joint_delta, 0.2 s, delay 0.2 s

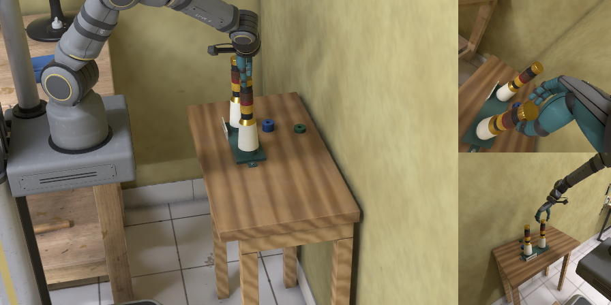R joints 29 26 35 105 29 44 -92, 476 114 229, 0 0 -100, 28 96 0, 41, tips 13 13 105, 20 66 106, 5 67 106. Torso joints 589. Base. Camera 172 -1542 1129, 13 82 -55, 98 -18 -5

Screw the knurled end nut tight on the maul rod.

R405710518193268887236500t500500500i500500500m500499500 B500500500
